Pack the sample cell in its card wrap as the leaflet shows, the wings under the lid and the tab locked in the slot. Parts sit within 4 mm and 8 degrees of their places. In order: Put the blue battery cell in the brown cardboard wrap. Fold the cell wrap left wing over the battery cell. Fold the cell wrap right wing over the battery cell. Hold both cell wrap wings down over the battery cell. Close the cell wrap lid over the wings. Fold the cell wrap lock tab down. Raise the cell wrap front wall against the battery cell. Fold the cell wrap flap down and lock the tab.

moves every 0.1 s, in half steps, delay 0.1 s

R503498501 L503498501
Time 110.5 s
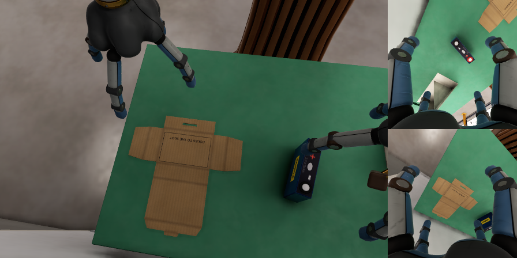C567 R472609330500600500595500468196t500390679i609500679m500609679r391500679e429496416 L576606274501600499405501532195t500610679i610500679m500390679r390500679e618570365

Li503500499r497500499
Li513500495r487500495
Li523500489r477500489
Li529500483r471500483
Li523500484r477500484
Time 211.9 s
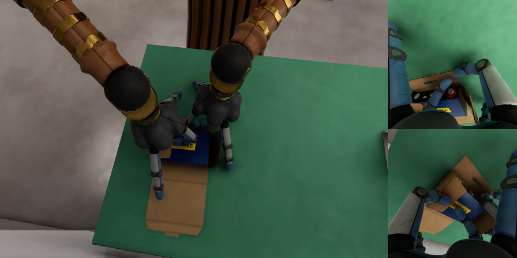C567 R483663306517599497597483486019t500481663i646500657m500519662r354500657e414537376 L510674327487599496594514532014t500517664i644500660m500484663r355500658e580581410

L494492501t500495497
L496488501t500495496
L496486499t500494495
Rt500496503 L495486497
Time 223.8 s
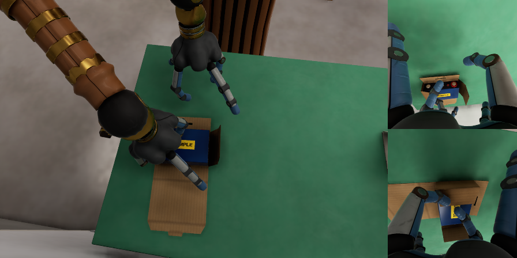C567 R481662304514598512575482564019t500481663i646500657m500519662r354500657e421531365 L503657349508597477577509563113t500568681i639500663m500435682r358500660e583583424

Lt500532484i496500500r503500501
Lt500513491i502500496m500482489
Rt500499501 Lm500489493
Lt500502498i503500498
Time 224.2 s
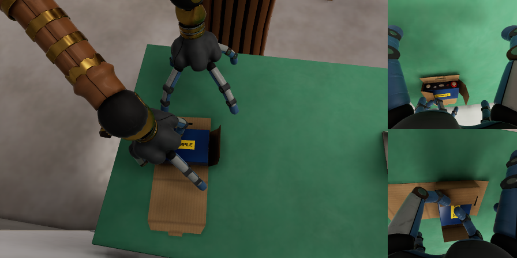C567 R481662304514598512575482564019t500481663i646500657m500519662r354500657e421531365 L503657349508597477577509563195t500635661i635500664m500370667r362500662e583583424

hold
L502498502
Re500504498 Le499506496
R500498502t500498500e495506497 Le499514496
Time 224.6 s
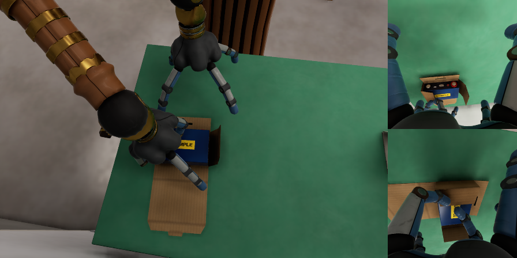C567 R481662304514598512575482564019t500480663i646500657m500519662r354500657e421531365 L503657349508597477577509563195t500637658i638500662m500362662r363500662e583583424

Re491510498 Le497520496
R502496502t500499500e489512498 L502496500e497524496
Re489514496 Le497530496
Re487516496 Le497534494
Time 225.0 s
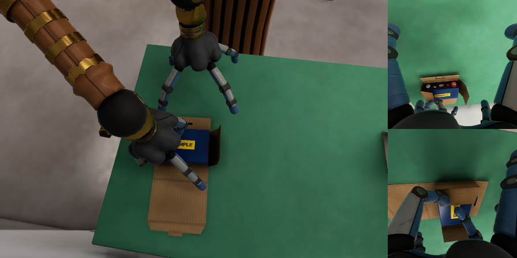C567 R480662304514598512575482564021t500479663i646500657m500519662r354500657e418533365 L504657349508597477577509563195t500637658i638500662m500362662r363500662e583587424

Rt500500501e485518497 Le497536494
Re485518497 Le495538493
R502498502500500500500e485518497 Le495540493
Re485520497 Le494540491
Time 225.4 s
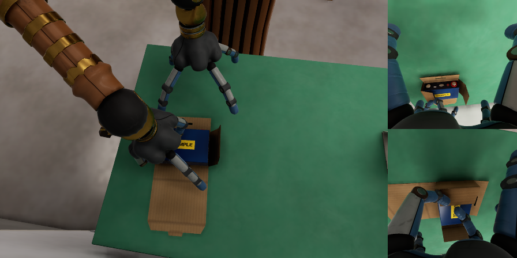C567 R481662304514598512575482564020t500480663i646500657m500519662r354500657e414536364 L504656349507597477577509563195t500637659i638500662m500362662r363500662e583595424

Re487520496 Le494540489
Re489520496 Le494540489
Rt500501500e489520496 Le494540489
Re489522496 Le494540487
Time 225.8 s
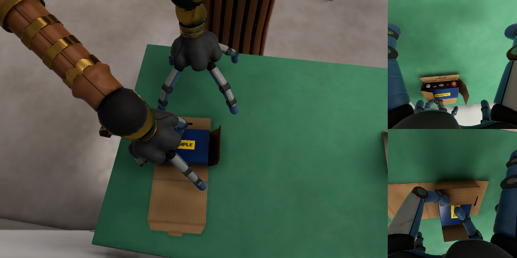C567 R480662304514598511575482564020t500480663i646500657m500519662r354500657e409541364 L503656349507597477577509563195t500637659i638500662m500362662r363500662e582606423

Re489520496 Le492540487
Re491520498 L500500502500498500500e492534487
Re495518497 Le492528487
R502500502e497514496 L502500502e494524489
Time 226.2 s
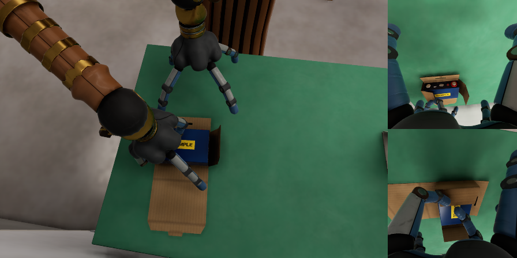C567 R481662304514598511575482564019t500481663i646500657m500519662r354500657e407544364 L503656349507597477577509564195t500637659i638500662m500362662r363500662e581612421

Re499512496 Le494520491
Rt500499500
R502500502e502508498 Le497508494
hold
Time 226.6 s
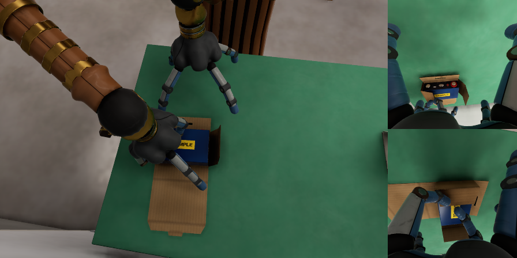C567 R481662304514598512575482564019t500481663i646500657m500519662r354500657e406546364 L503657349508597477576509564195t500637659i638500662m500362662r363500662e581616420

hold
hold
hold
L501500496t500497503i497500501m500503501r502500501
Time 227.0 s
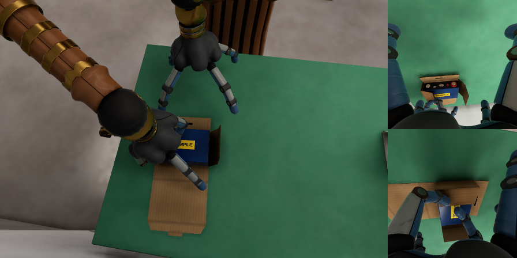C567 R481662304514598512575482564019t500480663i646500657m500519662r354500657e405546364 L503657349508597477576509564195t500637659i638500662m500362662r363500662e580617420

L500500488i495500503m500505503r505500503
L501500484t500498502i498500501m500502501r502500501
Rt500499501 L501502482t500496504i495500502m500506503r506500503
L499504482
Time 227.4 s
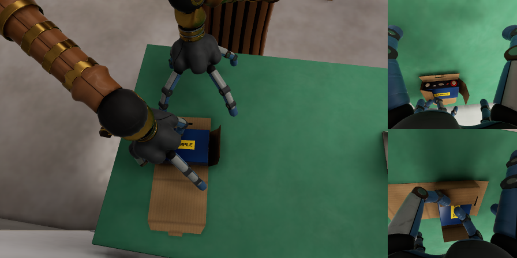C567 R481662304514598512575482564019t500480663i646500657m500519662r354500657e405546364 L503657346508597477576509564195t500634661i635500664m500366664r366500664e580617418

L498504480t500496503i495500502r505500502
L498506480t500495504i495500503m500504503r504500503
L498508480t500494503i492500504m500509505r507500504
L501510482t500487506i480500509m500521509r519500509
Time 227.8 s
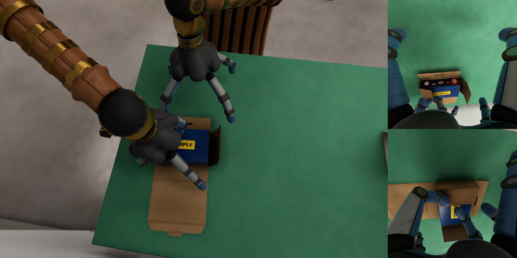C567 R481662304514598512575482564020t500480663i646500657m500519662r354500657e405546364 L502658342508597478576509564195t500629666i629500666m500371666r371500666e578617415

L501512484t500498502i497500502m500504503r504500502
L500516490t500501501i501500501m500499501r500500502
L501516492t500502501i505500500m500495500r497500500
L503516495t500497503i499500502m500501502r501500502
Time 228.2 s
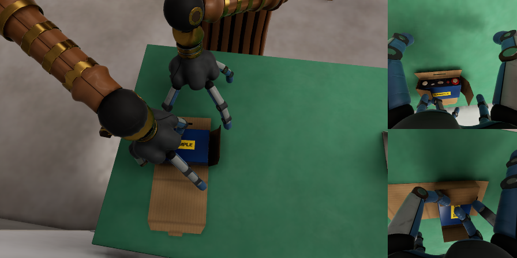C567 R481662304514598512575482564020t500480663i646500657m500519662r354500657e405546364 L502661338508597478576509564195t500623670i621500671m500380672r380500672e577616414

L502512498t500495504i496500503r503500502
L502506500t500493503i491500504m500510504r509500504
Rt500501500 Lt500489504i484500506m500517506r517500506
Lt500500501i501500500m500500499r499500500
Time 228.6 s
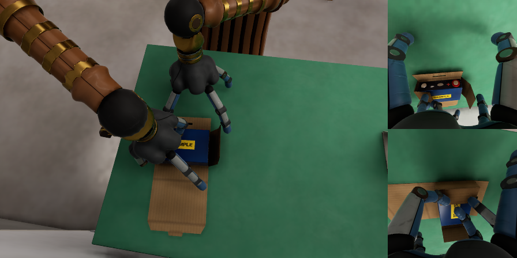C567 R481662304514598512575482564020t500480663i646500657m500519662r354500657e405546364 L502664337508597477576509564195t500619674i618500674m500382674r382500674e577616414

Lt500503499m500495498
L503500504500500500500t500505498i508500497m500492497
Lm501494498
hold
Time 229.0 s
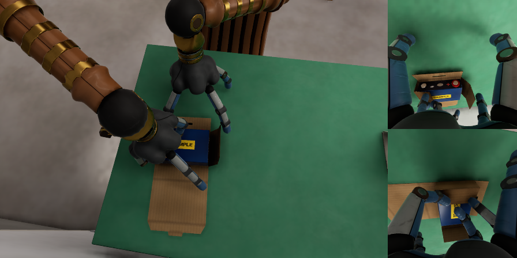C567 R481662304514598512575482564019t500481663i646500657m500519662r354500657e405546364 L502664337507597477576509564195t500618674i618500674m500382674r383500675e578616414

hold
hold
Lm500501500
L500500500t500498502i499500501m500503502r501500501
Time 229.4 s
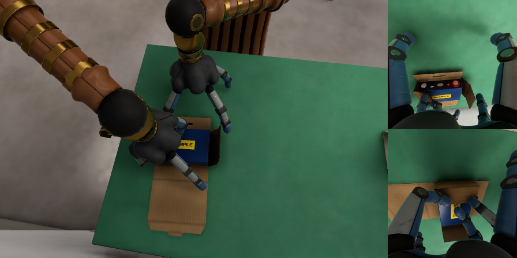C567 R481662304514598512575482564019t500481663i646500657m500519662r354500657e405546364 L502664337507597477576510564195t500619673i618500674m500379673r382500674e578616414

L497498494494502501500t500498501m500504502
L495496493492502501500t500497502i497500502m500505503r503500502
L493496495494500499500t500496502i494500503m500507503r507500503
L493496495495500497500t500492503i487500505m500512505r514500505
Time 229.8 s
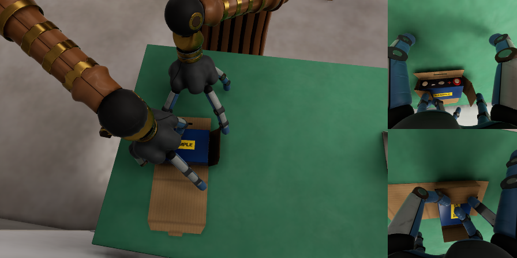C567 R481662304514598512575482564019t500481663i646500657m500519662r354500657e405546364 L501663335507596473577512563195t500616675i617500675m500383675r384500676e578616415

L495498497497500496500t500486505i478500507m500521507r523500507
L495498497497500496500t500487504i479500506m500521506r521500506
L495498497497500494500t500504500i507500498m500495499r492500498
L495498497497500494500t500509498i513500497m500491498r486499497
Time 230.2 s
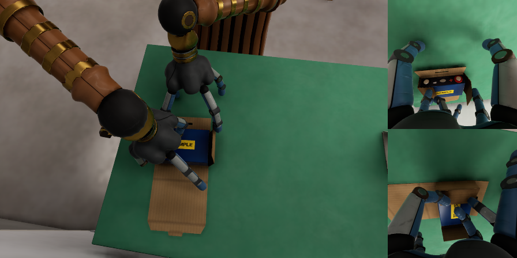C567 R481662304514598512575482564019t500481663i646500657m500519662r354500657e405546364 L499663334509595471577512563183t500602680i595500682m500399681r405501683e576616413

L493500497t500507498
L493500497497502496500t500499500i505500498r498500499
L495500497i503500498
Rt500499500 L495502497495500497500t500496500i500499499m500503500r503500500
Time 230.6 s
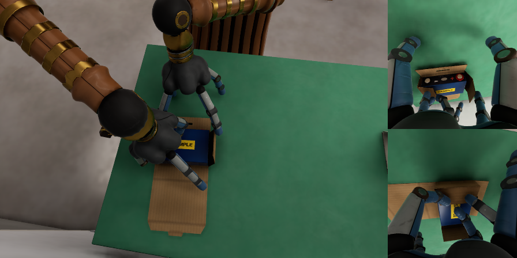C567 R481662304514598512575482564019t500481663i646500657m500519662r354500657e406546364 L498662333511595469578511562195t500610679i608501679m500390679r391500679e575616411

L493502497t500494501i496499502m500506502r504500502
L493502497494500499500t500490502i488498504m500513504r511500503
Rt500499500 L493502495493500497500t500484504i477498507m500523506r522500506
L495504495493500497500t500481503i470498506m500528505r528500505
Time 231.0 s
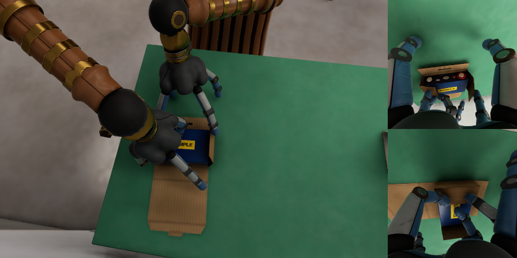C567 R481662304514598512575482564020t500480663i646500657m500519662r354500657e406546364 L496662332511594468578512561183t500601680i605502680m500398681r398500681e574615410

Lt500488502i476498504m500521503r520500503
Rt500501500 Lt500515496i515499495m501486495r483500494
Lt500519496m501481494r472500492
Lm502479493r476499493
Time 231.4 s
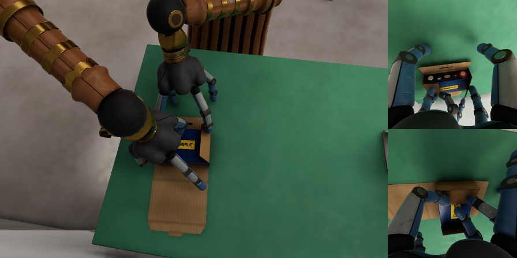C567 R481662304514598512575482564020t500480663i646500657m500519662r354500657e406546364 L495662331511593465578513561172t500597681i587499684m499406682r408500683e573615410

Li518501495m501490496r493500497
Li515501495m500499500r501500500
Rt500499500 Li515501495m500503501
Li513501496
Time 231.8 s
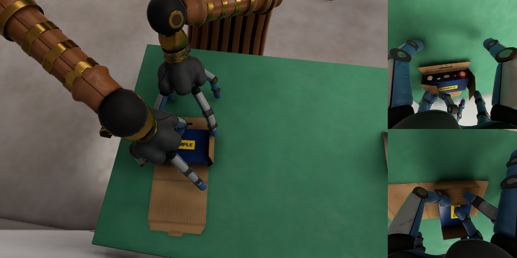C567 R481662304514598512575482564019t500481663i646500657m500519662r354500657e406546364 L495662331511593466578513561194t500605679i602499679m500392678r394500678e573615409

Li510502497m500502501
Rt500499501
hold
Li505502498
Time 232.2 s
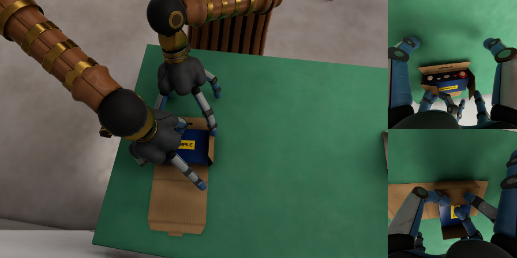C567 R481662304514598512575482564019t500480662i646500657m500519662r354500657e405546364 L495662331511594466578512561191t500605679i608500678m500394679r394500678e573615409

Li504502499
Li503502499
Rt500499501 Li502501499
L502504502t500497500i495501501m500504500r504500501
L500502500500500500500t500495501i490500503m500507502r509500502
L500500498500500502500t500488503i478500506m500518504r520500504
